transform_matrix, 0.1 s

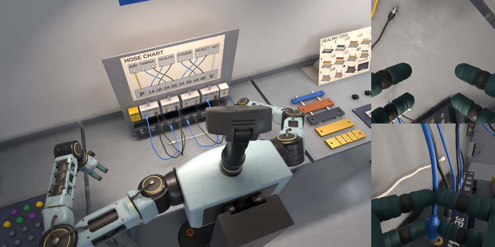R 501 -135 68, 1 93 -37, -6 37 93, 0, tips 19 -6 107, 19 8 108, -19 11 107, -19 -12 108. L 331 461 221, 9 -12 -99, 76 65 -1, 40, tips 19 28 113, 19 -28 113, -19 -28 112, -19 28 112. Base. Camera -204 205 1115, 58 -16 -80, -32 -95 -4
right matrix: -0.998 -0.064 0.005 0.501 -0.019 0.371 0.928 -0.135 -0.061 0.926 -0.372 0.068; gripper: 0.000; thumb: 0.019 -0.006 0.107; index: 0.019 0.008 0.108; middle: -0.019 0.011 0.107; ring: -0.019 -0.012 0.108
left matrix: -0.640 0.763 0.090 0.331 0.755 0.646 -0.116 0.461 -0.147 -0.006 -0.989 0.221; gripper: 0.040; thumb: 0.019 0.028 0.113; index: 0.019 -0.028 0.113; middle: -0.019 -0.028 0.112; ring: -0.019 0.028 0.112
base: 0.000 0.000 0.000

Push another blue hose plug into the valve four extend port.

right matrix: -0.998 -0.058 0.019 0.511 -0.004 0.373 0.928 -0.110 -0.061 0.926 -0.372 0.066; thumb: 0.019 0.001 0.102; index: 0.019 -0.003 0.099; middle: -0.019 0.001 0.100; ring: -0.019 -0.001 0.100
left matrix: -0.640 0.763 0.090 0.331 0.754 0.646 -0.117 0.461 -0.148 -0.007 -0.989 0.221; gripper: 0.041; thumb: 0.019 0.028 0.112; index: 0.019 -0.028 0.112
